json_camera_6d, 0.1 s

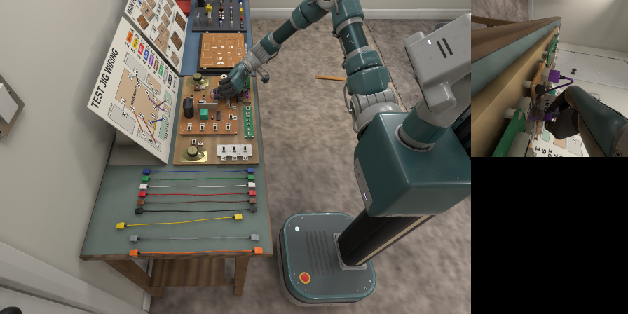R -68 -233 1049, -87 34 35, 3 75 -66, 1, tips 8 36 124, 16 59 126, 7 45 63, -10 43 56, -22 42 51. Base. Camera 1550, 1 -57 -82
{"arm": {"position": [-0.068, -0.233, 1.049], "rotation": [0.486, 0.570, 0.662, 0.029, 0.747, -0.664], "gripper": 0.001, "thumb": [0.008, 0.036, 0.124], "index": [0.016, 0.059, 0.126], "middle": [0.007, 0.045, 0.063], "ring": [-0.010, 0.043, 0.056], "little": [-0.022, 0.042, 0.051]}, "base": [0.000, 0.000, 0.000]}

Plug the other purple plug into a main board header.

{"arm": {"position": [-0.068, -0.232, 1.054], "rotation": [0.491, 0.569, 0.660, 0.027, 0.747, -0.664], "gripper": 0.000, "thumb": [0.018, 0.063, 0.112], "index": [0.022, 0.029, 0.112], "middle": [0.007, 0.045, 0.063], "ring": [-0.011, 0.043, 0.056], "little": [-0.022, 0.042, 0.051]}, "base": [0.000, 0.000, 0.000]}
